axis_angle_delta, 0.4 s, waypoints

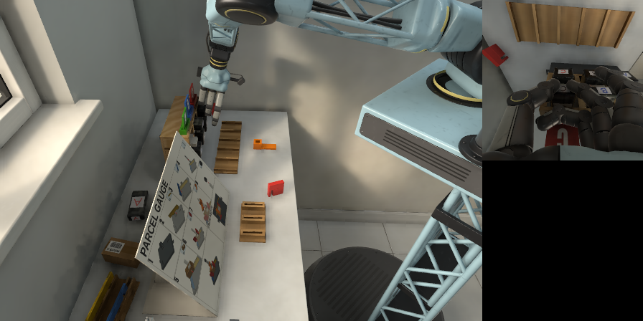R 757 227 173, 17 17 -97, -73 69 0, 11, tips 0 -17 176, 30 67 179, 0 17 178, -30 -25 119. Base. Camera -110 814 840, 57 -48 -67, -65 -76 0

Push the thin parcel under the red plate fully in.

position: 0.1 0.5 0.1; rotation: 0.76 -0.62 0.19 0.3; gripper: 1.1; thumb: 0.0 -0.1 0.0; index: 0.0 0.0 0.0; middle: 0.0 -0.1 0.0; ring: 0.0 0.0 0.0
base: 0.0 0.0 0.0
